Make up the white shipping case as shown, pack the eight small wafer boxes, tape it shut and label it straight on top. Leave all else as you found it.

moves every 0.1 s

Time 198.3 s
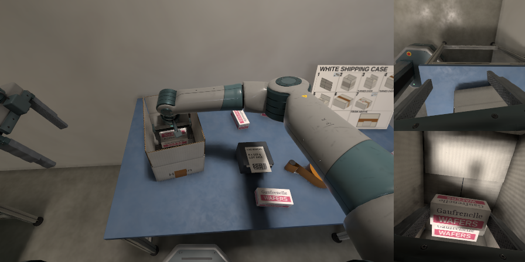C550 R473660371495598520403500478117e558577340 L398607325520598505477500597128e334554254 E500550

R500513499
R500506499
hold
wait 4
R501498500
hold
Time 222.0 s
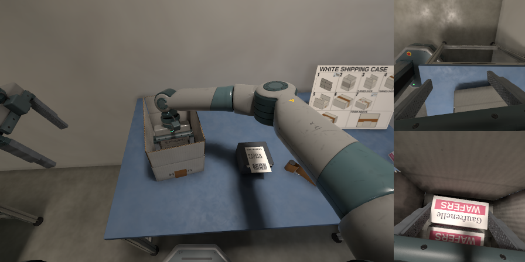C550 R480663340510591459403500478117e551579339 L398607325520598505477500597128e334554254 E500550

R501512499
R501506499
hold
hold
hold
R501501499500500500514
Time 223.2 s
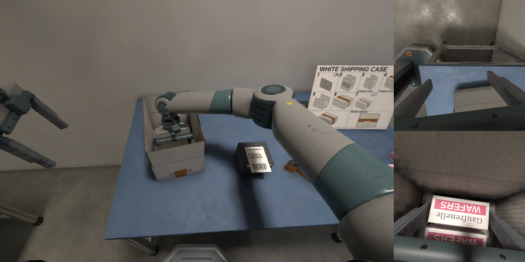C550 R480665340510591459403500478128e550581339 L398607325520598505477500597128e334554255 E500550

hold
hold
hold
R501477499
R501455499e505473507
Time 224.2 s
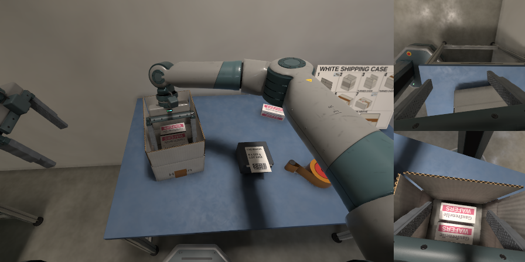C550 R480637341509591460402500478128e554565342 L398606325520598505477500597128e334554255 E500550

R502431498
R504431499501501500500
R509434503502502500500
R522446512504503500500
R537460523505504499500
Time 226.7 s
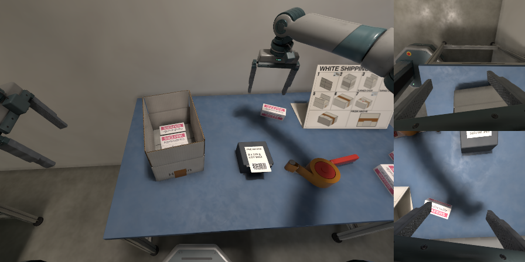C550 R575620405505600505402504518128e614549328 L397606325520598505477500597128e334554254 E500550

R554526534510507499500
R552530532511508499500
R546536529511508499500
R540542526511508499500
R531551520511507499500e502528498
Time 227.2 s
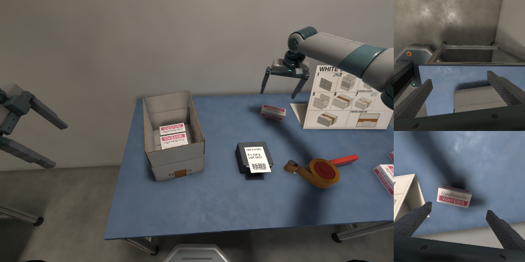C550 R593633417507598516404502529128e617557326 L397607325520598505477500597128e333554254 E500550

R524555515510507499500
R514541508
R506522503
hold
R500501499501500500500
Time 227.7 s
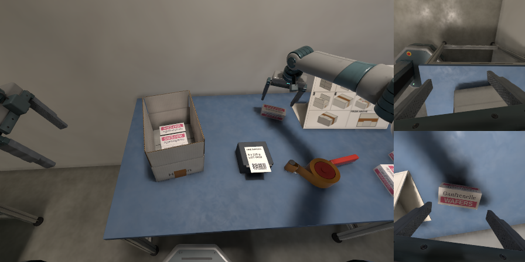C550 R599647421509597524406500535128e618564325 L397606325520598505477500597128e333554254 E500550

hold
hold
R502517499
R503534500
R503546499
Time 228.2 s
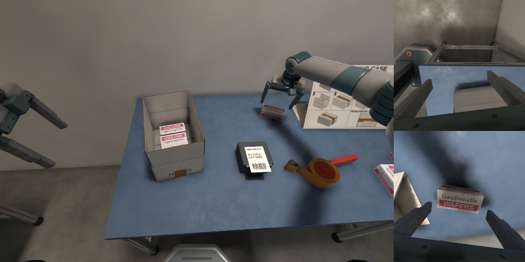C550 R600654421509597524406500534128e617567325 L397606325520598505477500597128e333554254 E500550

R502545500
R501535499
R500525498e490513503
R500513498
hold
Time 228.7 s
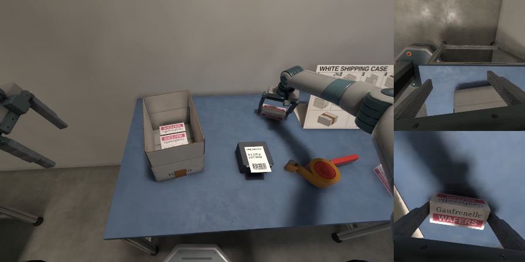C550 R600667421509597524406500534128e613574326 L397606325520598505477500597128e333554254 E500550

hold
R501499499500501500483
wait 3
R500499498
hold
hold
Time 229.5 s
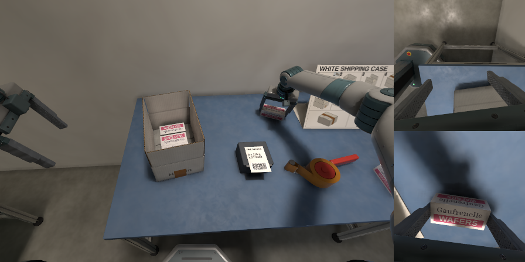C550 R600667421510597524406500535117e613574326 L397606325520598505477500597128e333554254 E500550

hold
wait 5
R500478499
R499457499500499500500
R498438500501498500500
R495434498500497500500e511466498
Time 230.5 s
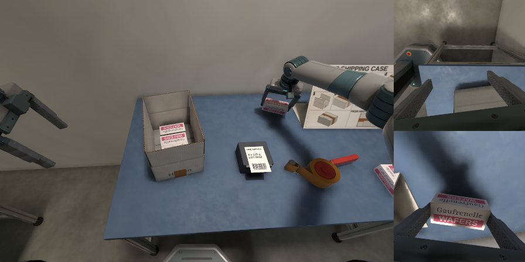C550 R599654421509596525406500534117e616569325 L397606325520598505477500597128e333554254 E500550

R491435496500495501500
R485436495500494501500
R478440492500493501500
R470443490500493500500e501470502
R461450488499492500500
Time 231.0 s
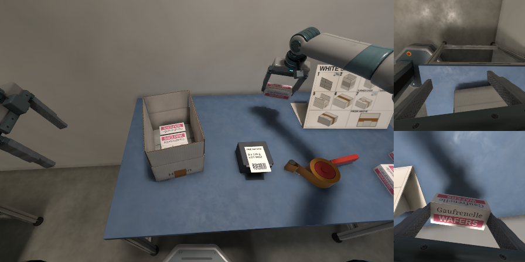C550 R591628419507596526403500526117e621556323 L397606325520598505477500597128e333554254 E500550

R453456486499492500500
R446463484499492500500
R443468484500492500500
R442474484500493500500e482486511
R442479483500493500500
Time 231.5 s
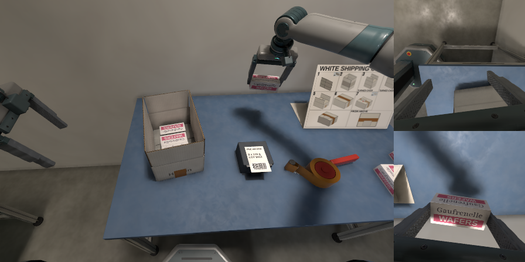C550 R569615413504596526401500515117e617547326 L397606325520598505477500597128e333554254 E500550

R441482483500493501500
R441484482500493501500
R438484483500494501500e471490515
R437484482499494500500
R437486482499494500500
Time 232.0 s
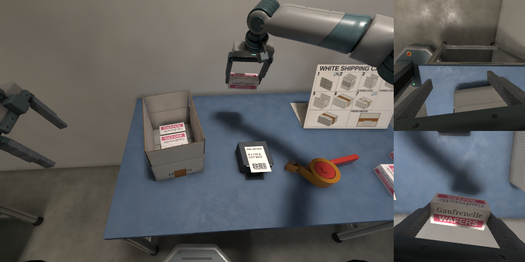C550 R543608406502596526400500506117e607542331 L397606325520598505477500597128e333554254 E500550

R438487481500494500500
R438488481500494501500e464492514
R439488481500493500500
R439488481500493500500
R439489482500493500500
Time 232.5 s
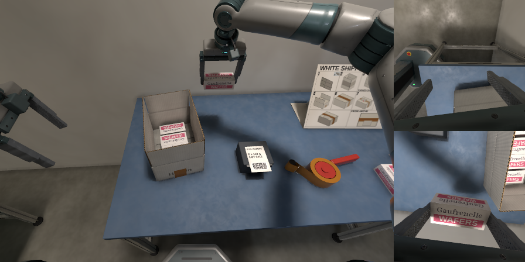C550 R517603399500597526400501496117e593539337 L398606325520598505477500597128e334554254 E500550

R439490483500493501500
R439491483500493501500e455494510
R438492482500493501500
R437494481500493501500
R437497480500493501500
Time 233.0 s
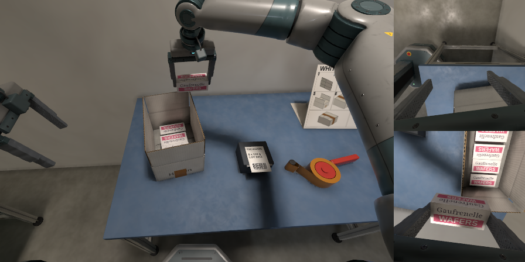C550 R494601393497597526401500487117e574537341 L398606325520598505477500597128e334554254 E500550

R439501481501493500500
R443510483501493500500e451506503
R450522485501494500500
R466539490500496501500
R483552495
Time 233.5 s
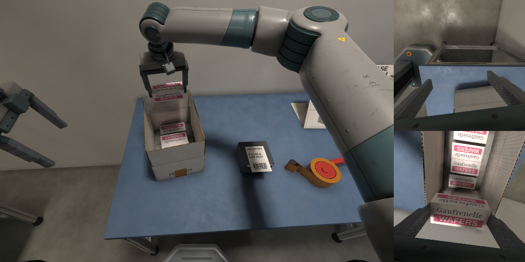C550 R471607386495597526402501479117e556540342 L398606325520598505477500597128e334554255 E500550

R496560498500499501500e492536503
R501563498
R502563497
R502563497
R501562498e493538498
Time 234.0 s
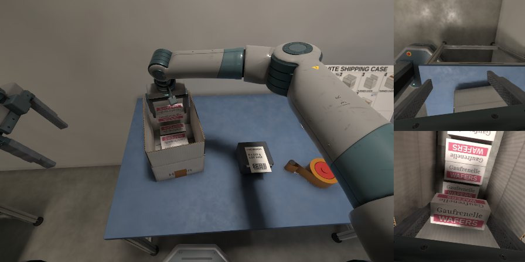C550 R470637386494597525402500478117e554556343 L398607325520598505477500597128e334554254 E500550

R501559499
R501541499
hold
R501505499
hold
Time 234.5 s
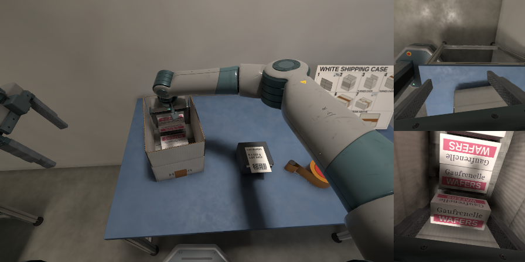C550 R470650386494596526403500478117e553566342 L398607325520598505477500597128e334554254 E500550

hold
hold
R501506499
R501512499
R501514499
R501511499
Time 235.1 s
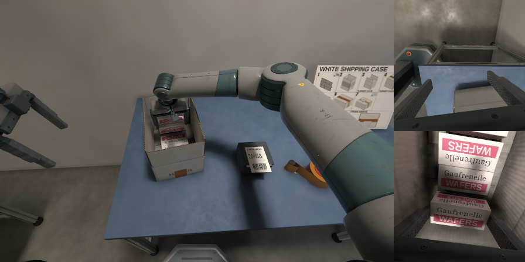C550 R470654386494597525402500478117e552568342 L398607325520598505477500597128e334554254 E500550

hold
hold
hold
hold
R500501499500500500515
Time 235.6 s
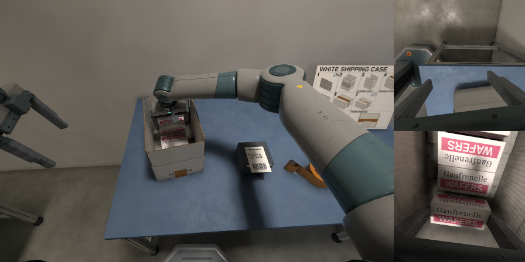C550 R470655386494596526402500478117e552569342 L398607325520598505477500597128e334554255 E500550

hold
hold
hold
hold
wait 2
R501478499
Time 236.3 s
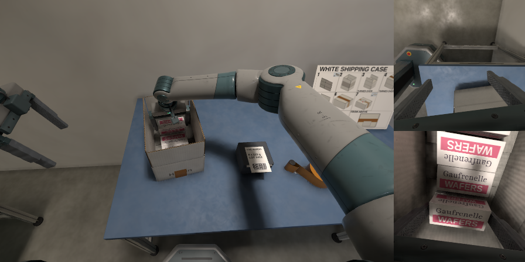C550 R470655386495597526402500478128e552569341 L398607325520598505477500597128e334554254 E500550

R501456499e504473503
R501437499
R501432499
R501431499
R502432500e500460501
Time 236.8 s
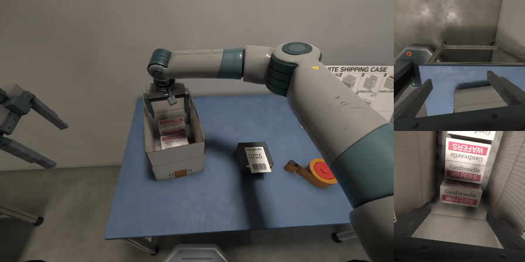C550 R470631386494596526402500478128e554556343 L398607325520598505477500597128e334554254 E500550

R503432499499501500500
R507434497499503500500
R523444492499507501500
R541456488499510501500e536473497
R557473484499512501500
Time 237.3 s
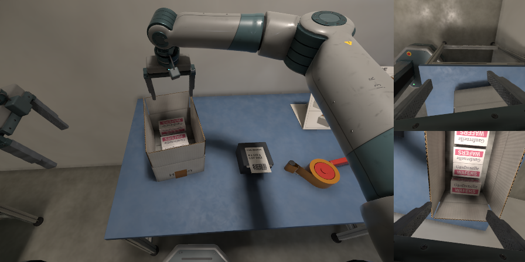C550 R478608384496597526401499486128e561541342 L398607325520598505477500597128e334554254 E500550

R565485483499513501500
R567495481498514501500
R568501481498515501500e559499489
R568504480498515501500
R568505480498515500500
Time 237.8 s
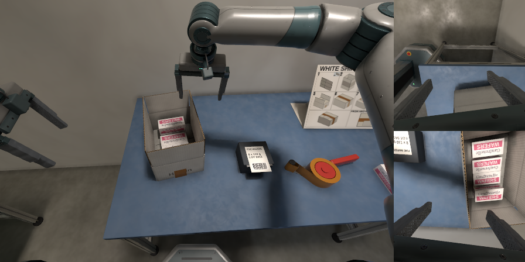C550 R505605377499597525400497506128e585537339 L398606325520598505477500597128e334554254 E500550

R567505479498515500500
R567506479498515500500
R567507480498515501500e554504477
R567507482498514501500
R566507481498514501500
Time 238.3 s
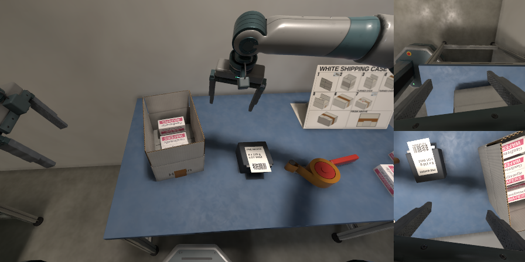C550 R532608369502597523404496527128e609539330 L398606325520598505477500597128e334554254 E500550

R566508480498514501500
R566508480498515501500
R566508481498515500500e547506464
R566508481498515500500
R566508481498515500500
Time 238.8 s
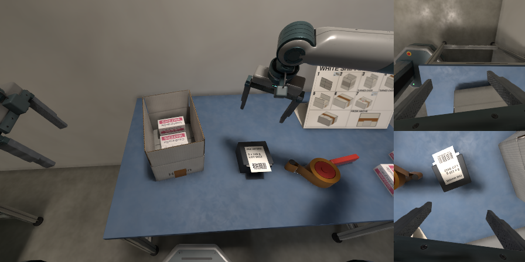C550 R559611362506598520411496546128e631542315 L397606325520598505477500597128e333554254 E500550

R566507481498515501500
R566507480499514501500
R566508480499514501500e538507452
R565508480499514500500
R564510480498515500500
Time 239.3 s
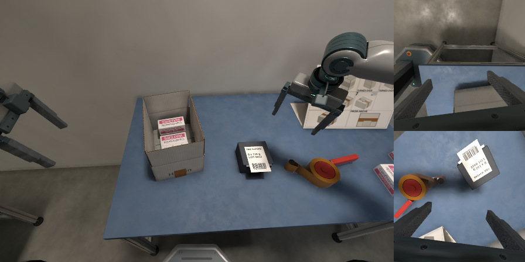C550 R586615354508598517423495564128e648546295 L397606325520598505477500597128e333554255 E500550

R564511480498515501500
R563511481498515501500
R563510481499515501500
R562510482499515500500
R561510482499514500500
